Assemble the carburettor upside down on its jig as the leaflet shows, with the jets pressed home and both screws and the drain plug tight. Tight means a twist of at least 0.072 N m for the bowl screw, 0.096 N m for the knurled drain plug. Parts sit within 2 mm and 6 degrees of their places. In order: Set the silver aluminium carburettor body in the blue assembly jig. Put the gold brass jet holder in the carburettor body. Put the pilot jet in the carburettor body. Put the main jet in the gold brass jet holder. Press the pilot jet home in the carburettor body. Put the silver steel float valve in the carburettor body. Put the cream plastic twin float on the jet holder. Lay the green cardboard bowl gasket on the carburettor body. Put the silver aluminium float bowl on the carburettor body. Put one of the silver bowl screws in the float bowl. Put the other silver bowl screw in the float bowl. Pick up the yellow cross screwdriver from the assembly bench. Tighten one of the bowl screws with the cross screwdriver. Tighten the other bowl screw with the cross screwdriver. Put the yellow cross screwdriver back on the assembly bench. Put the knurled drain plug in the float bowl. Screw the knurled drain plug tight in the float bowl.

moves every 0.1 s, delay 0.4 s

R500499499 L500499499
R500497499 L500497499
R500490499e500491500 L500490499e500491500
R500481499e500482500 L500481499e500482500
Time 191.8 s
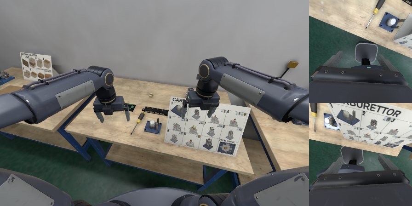C544 R547604337500600500600500506110e577537264 L454612337500600500600500507110e427537265

R500474499e500476500 L500474499e500476500
R500473499e500477500 L500473499e500477500
R499475499e500478500 L500475499e500478500
R500478499e500479500 L500478498e500479500
R500484498e500479501 L500484498e500479501
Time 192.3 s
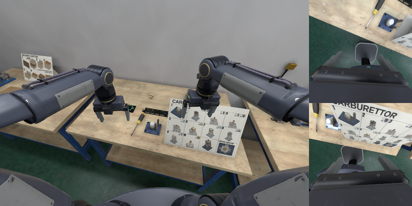C544 R547603337500600500600500506110e577539264 L454611337500600500600500507110e427538265

R500491499 L500491499
hold
R500500499
hold
hold
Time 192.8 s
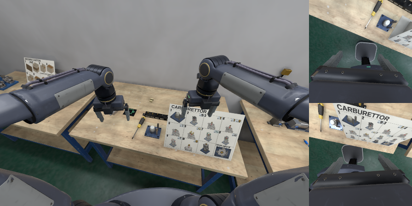C544 R547603336500600500600500506110e577538264 L454611337500600500600500506110e427538265

hold
B500501496
B500503490
B501505482
B501507474
B501509466
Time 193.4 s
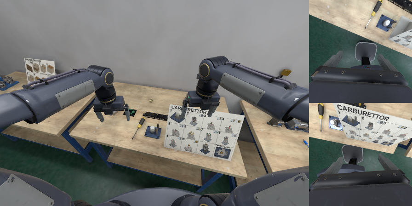C544 R547603337500600500600500506110e577537264 L454611337500600500600500507110e427537265

B501510459
L499499498 B502512453
B502514446
B502516439
B503517434
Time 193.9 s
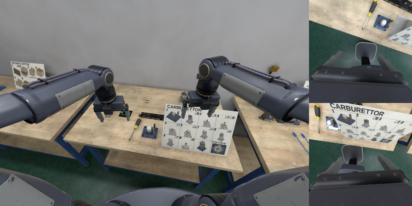C544 R547603337500600500600500506110e577537264 L454611337500600500600500507110e427537265

B503518428
B503519424
B503521419
B504522417
B504522416
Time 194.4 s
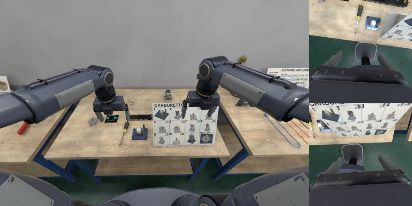C544 R547603337500600500600500506110e577537265 L454611337500600500600500507110e427537265

B504522412
B504522412
B504523410
B504523411
B504523412
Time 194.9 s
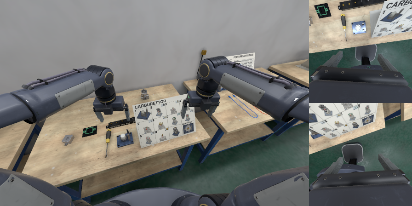C544 R547603337500600500600500506110e577537265 L454611337500600500600500506110e427537265

B504522415
B504522415
B504520421
B503519424
B503518428
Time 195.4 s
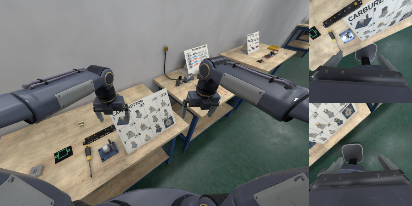C544 R547603337500600500600500506110e577537265 L454611337500600500600500507110e427537265

B503518432
B503516438
B502514444
B501512451
B501511458
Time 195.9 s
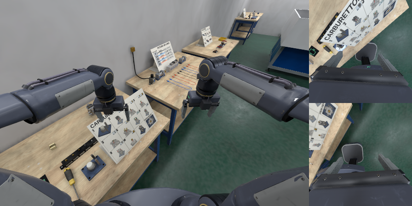C544 R547603337500600500600500506110e577537264 L454611337500600500600500507110e427537265

B501509465
B501508472
B501505481
B501503488
hold
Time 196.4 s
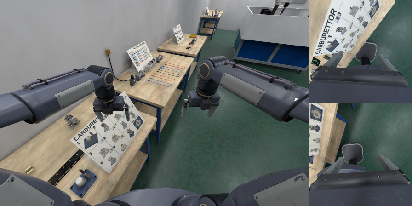C544 R547603337500600500600500506110e577537264 L454611337500600500600500507110e427537265

B500501498
B500501498
B500501496
B500501495
B500502493
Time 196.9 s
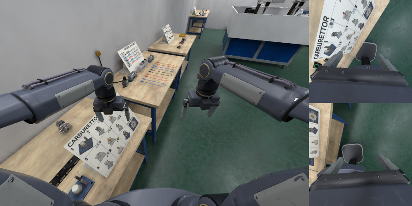C544 R547603337500600500600500506110e577537264 L454611337500600500600500507110e427537265

B500502491
B500503490
B500503489
B500503487
B501503486
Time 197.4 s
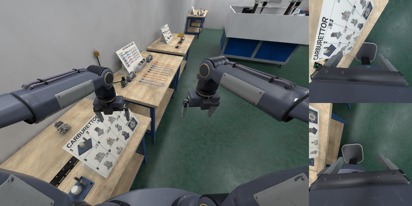C544 R547603337500600500600500506110e577537264 L454611337500600500600500507110e427537265

B501504485
B501504484
B500505483
B500505482
B500505482
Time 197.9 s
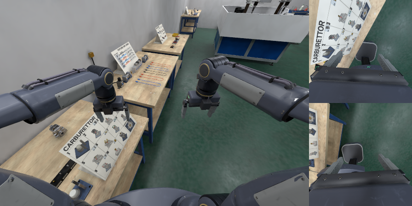C544 R547603337500600500600500506110e577537265 L454611337500600500600500507110e427537265

B501504482
B501505482
B501505481
B500505481
B500504481
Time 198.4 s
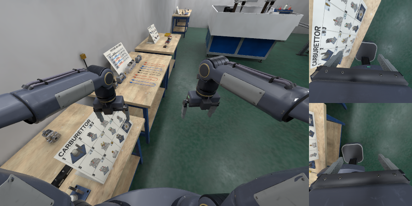C544 R547603337500600500600500506110e577537265 L454611337500600500600500507110e427537265

B500504482
B501505483
B501505483
B501504484
B500504484
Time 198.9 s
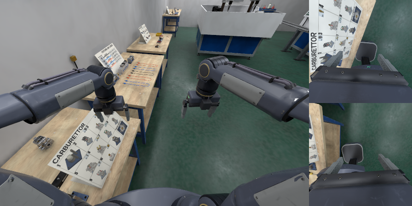C544 R547603337500600500600500506110e577537264 L454611337500600500600500507110e427537265

B500504485
B500503487
B501503488
B500503489
B500503490
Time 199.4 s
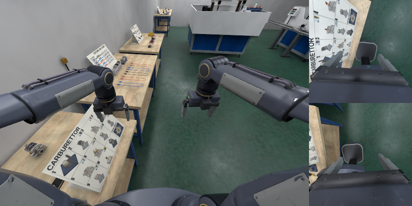C544 R547603337500600500600500506110e577537264 L454611337500600500600500507110e427537265

B500502492
B501502493
B500501495
B500501497
hold
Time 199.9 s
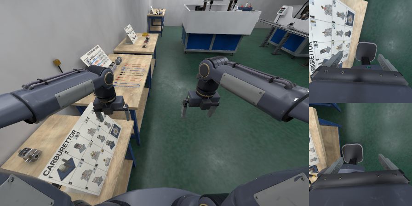C544 R547603337500600500600500506110e577537264 L454611337500600500600500507110e427537265

hold
hold
hold
hold
hold
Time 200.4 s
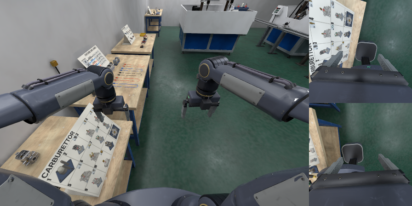C544 R547603337500600500600500506110e577537265 L454611337500600500600500507110e427537265

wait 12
L498499498
L489499495500501500500
L477500492500502500500
L463500488500503500500
L454500485500504500500
L450500484500504500500
L450500484500504500500
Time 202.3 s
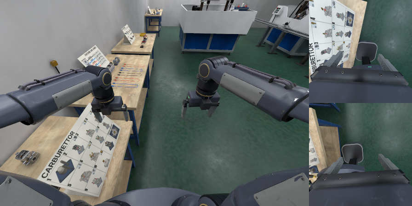C544 R547603337500600500600500506110e577537264 L451611336500600500600500506110e426537264

L449500484500504500500
L449500484500504500500
L449501484500504501500
L449501484500504501500
L450501485500504501500
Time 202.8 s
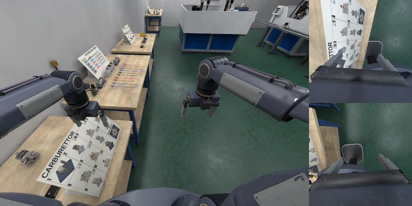C544 R547603337500600500600500506110e577537265 L428611329501600500600499499110e421537254

L449500485500504500500
L450500485500504500500
L450499485500504501500
L450500485500504501500
L451502486500504500500
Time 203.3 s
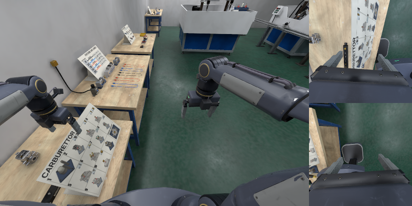C544 R547603337500600500600500506110e577537265 L401612322500600500600500491110e420537247

L450505489500503500500
L449508493501503501500
L449511498
L451514501
L451517503
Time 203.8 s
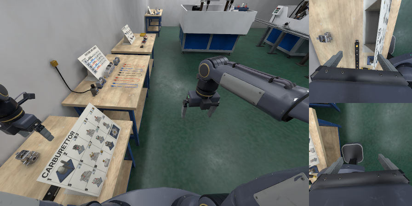C544 R547603337500600500600500506110e577537265 L375613315501600500599499484110e419537251

L454517505
L460515505
L471512504
L481508502
L489504501
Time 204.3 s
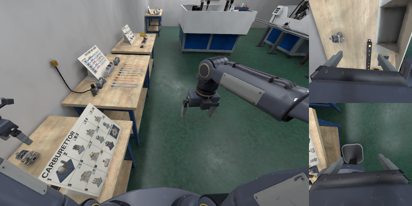C544 R547603337500600500600500506110e577537265 L349620315501600500598500482110e412543267

L495501500
hold
hold
hold
hold
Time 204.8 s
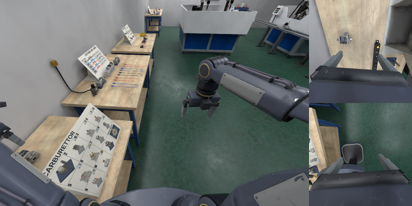C544 R547603337500600500600500506110e578537264 L337625316500600500598500482110e404551276

hold
L502497499
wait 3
L493505501
L483512503
L472520507
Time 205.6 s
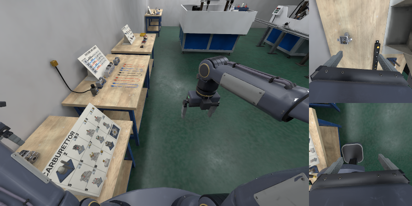C544 R547603337500600500600500506110e577537264 L337624316500600500598500482110e404551276

L466524509
L464526509500500500500
L464527509
L470531507
L477536505
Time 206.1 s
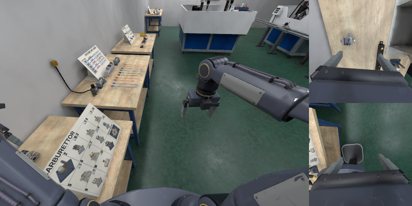C544 R547603337500600500600500506110e577537265 L329630319500600500598500482110e399557281

L486534503
L492526501
L497517500
L498511499
L500505499
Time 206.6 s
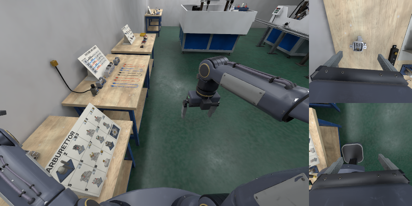C544 R547603337500600500600500506110e578537264 L314647323501600500598499482110e384581287

hold
hold
hold
hold
hold
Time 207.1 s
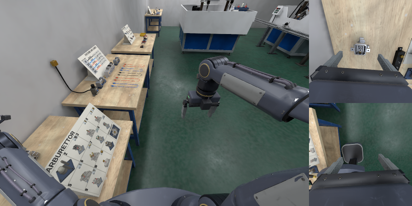C544 R547603336500600500600500506110e578537264 L312655323500600500598500482110e381587288

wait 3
L501505498500499500488
L501513497
L501522495500499500500
L500525495500499500500
L500528496
L501527498
L501522499
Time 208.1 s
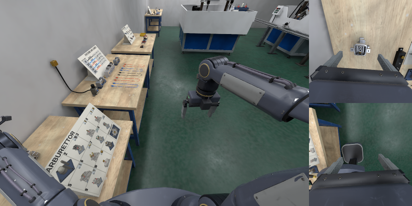C544 R547603337500600500600500506110e578537264 L312657323500600500599500483110e381588288

L501517498
L501510499
L501506499
hold
L501500499
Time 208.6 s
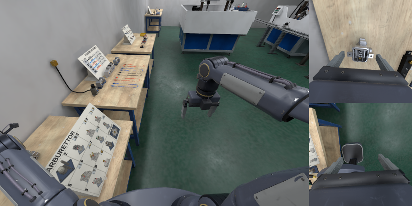C544 R547603337500600500600500506110e578537264 L311671321501600500599499484098e380592289

hold
hold
hold
L501499499500499500460
L501499499500499500460
L501499499500500500460
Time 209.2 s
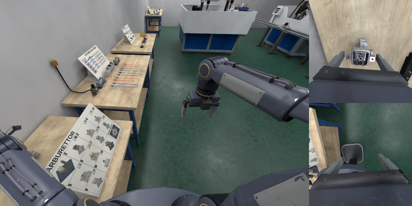C544 R547603337500600500600500506110e578537264 L311674321500600500599500484098e379594289

hold
hold
L501498499500500501460
L501498499500500501490
L501498499500500500490
L501499499500500500490
